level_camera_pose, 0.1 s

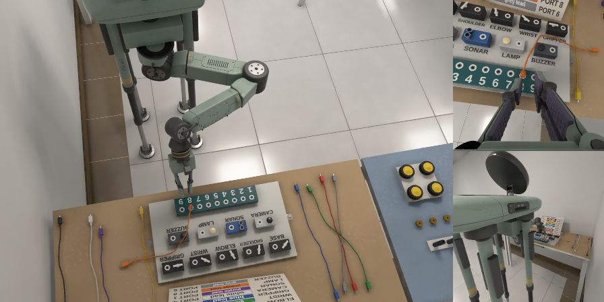R -70 1400 454, 9 81 -59, -94 -12 -32, 20. Base. Camera 1533, 5 92 40, 100 -6 0
R482850364509581441406488468020 B500500500

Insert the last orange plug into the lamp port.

R478843360505587451415478453020
